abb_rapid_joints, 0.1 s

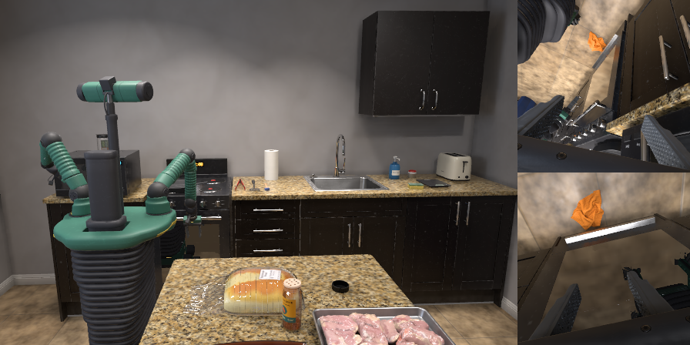R joints 27 54 7 119 -10 -11 -14, 472 -317 674, 34 0 -94, 0 100 0, 66. L joints 75 26 36 106 27 73 -124, 407 323 997, 22 -66 -72, 95 31 0, 110. Torso joints 570. Base. Camera -1835 -631 1544, 98 -5 -20, -5 -100 -1
T_ROB_R: MoveAbsJ [27.4,54.3,7.4,119.2,-9.9,-11.5,-14.0], vmax, fine, tool0;
T_ROB_R: g_MoveTo 66.4;
T_ROB_L: MoveAbsJ [75.2,25.5,36.3,105.9,26.9,72.9,-123.8], vmax, fine, tool0;
T_ROB_L: g_MoveTo 110.0;
Set_torso [570.5];
Set_base [0.0,0.0,0.0];

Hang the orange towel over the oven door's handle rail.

Set_base [0.1,0.0,0.0];
